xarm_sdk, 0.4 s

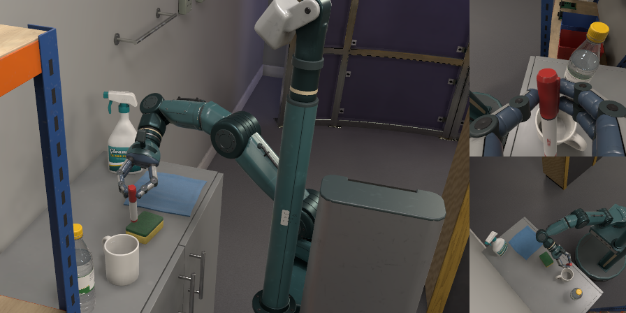R 63 511 1031, -86 -8 -50, -15 98 10, 13, tips 0 -13 121, 10 14 122, -10 14 123. Camera -889 95 1695, 86 17 -48, 24 -97 7
arm.set_servo_cartesian([63.2, 510.9, 1031.1, 168.6, -59.4, -161.3])
arm.set_gripper_position(105)
arm.move_thumb(0.0, -13.4, 121.4)
arm.move_index(9.7, 13.8, 122.3)
arm.move_middle(-9.7, 14.2, 122.7)

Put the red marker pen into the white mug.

arm.set_servo_cartesian([31.6, 530.7, 1030.3, 180.3, -66.8, -180.2])
arm.set_gripper_position(0)
arm.move_thumb(0.0, -1.6, 116.2)
arm.move_index(9.7, 4.9, 119.1)
arm.move_middle(-9.7, 4.7, 119.2)
